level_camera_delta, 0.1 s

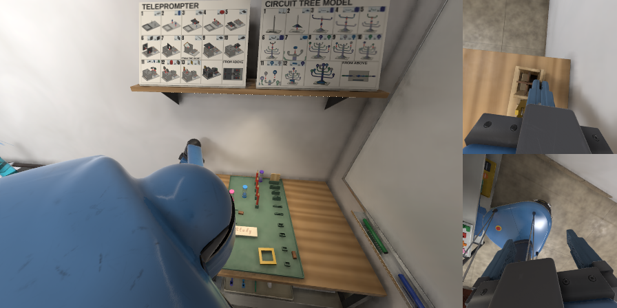R 278 763 -176, 0 100 0, 50 0 -87, 94. L -319 653 764, -49 87 10, 19 0 98, 4. Base. Head 60 35. Camera 1550, 0 57 82, 100 0 0

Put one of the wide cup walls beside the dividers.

L500506500500500500496 B500500500
